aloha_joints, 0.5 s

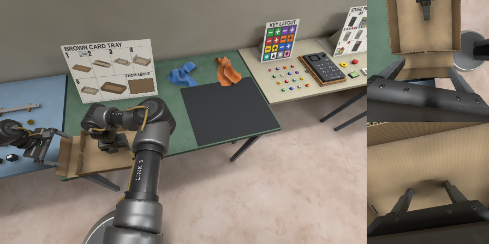R joints 83 15 -110 91 -68 -8 159, 501 -122 795, 0 0 -100, 12 -99 0, 80. L joints 90 27 -107 107 -53 -2 65, 489 89 882, 2 -35 -94, -97 21 -10, 110. Torso joints 740. Base. Camera 185 -363 1606, 47 -9 -88, -12 -99 4
[1.576, 0.464, -1.873, 1.871, -0.931, -0.040, 1.142, 1.00, 1.444, 0.259, -1.915, 1.588, -1.195, -0.132, 2.773, 0.73, 0.740, 0.000, 0.000, 0.000]

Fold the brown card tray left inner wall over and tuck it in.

[1.560, 0.583, -1.903, 1.963, -0.798, -0.109, 0.766, 0.44, 1.437, 0.258, -1.919, 1.581, -1.189, -0.133, 2.765, 0.73, 0.739, 0.000, 0.000, 0.000]
